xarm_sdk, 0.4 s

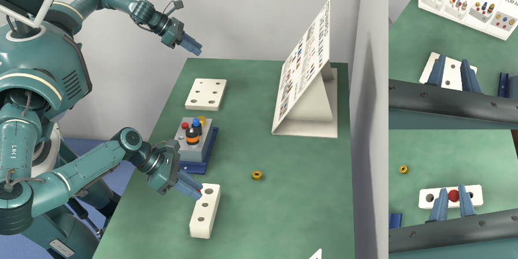R 435 -329 960, 72 -8 -69, -12 -99 -1, 20. L 469 274 1032, 76 -8 -64, -11 -99 0, 28. Base. Camera 460 -1264 1799, -1 82 -58, 100 -4 -8
right.set_servo_cartesian([435.3, -329.5, 960.1, -179.5, -46.3, -7.3])
right.set_gripper_position(151)
left.set_servo_cartesian([469.0, 274.2, 1031.7, -179.7, -49.9, -6.4])
left.set_gripper_position(216)
base.move(0.0, 0.0, 0.0)

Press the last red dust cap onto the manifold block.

right.set_servo_cartesian([422.5, -234.7, 990.2, -179.5, -46.3, -7.3])
right.set_gripper_position(73)
left.set_servo_cartesian([469.2, 274.2, 1031.6, -179.7, -49.9, -6.3])
left.set_gripper_position(213)
